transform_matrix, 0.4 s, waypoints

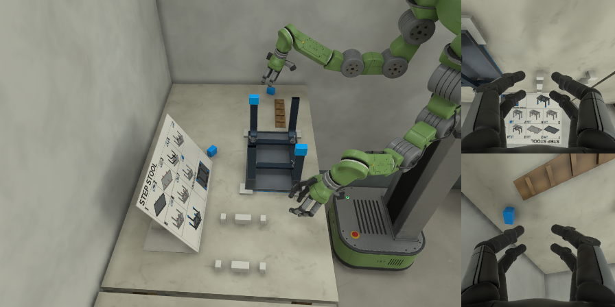R 645 -249 986, 28 -11 -95, 37 93 0, 43, tips 18 -30 146, 18 29 147, -18 30 146, -18 -30 147. L 550 461 959, 57 0 -82, 1 100 0, 42, tips 18 29 146, 18 -29 147, -18 -29 146, -18 28 146. Base. Camera 679 1132 1874, 9 -70 -71, -100 -9 -4
right matrix: -0.887 0.368 0.279 0.645 0.351 0.930 -0.111 -0.249 -0.301 0.000 -0.954 0.986; gripper: 0.043; thumb: 0.018 -0.030 0.146; index: 0.018 0.029 0.147; middle: -0.018 0.030 0.146; ring: -0.018 -0.030 0.147
left matrix: -0.820 0.009 0.572 0.550 0.010 1.000 -0.001 0.461 -0.572 0.005 -0.820 0.959; gripper: 0.042; thumb: 0.018 0.029 0.146; index: 0.018 -0.029 0.147; middle: -0.018 -0.029 0.146; ring: -0.018 0.028 0.146
base: 0.000 0.000 0.000

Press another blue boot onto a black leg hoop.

right matrix: -0.830 0.497 0.255 0.631 0.473 0.868 -0.152 -0.335 -0.296 -0.005 -0.955 0.929; gripper: 0.044; thumb: 0.018 -0.030 0.147; index: 0.018 0.030 0.147; middle: -0.018 0.030 0.147; ring: -0.018 -0.030 0.146
left matrix: -0.821 0.008 0.571 0.551 0.010 1.000 -0.001 0.461 -0.571 0.005 -0.821 0.959; gripper: 0.041; middle: -0.018 -0.030 0.147
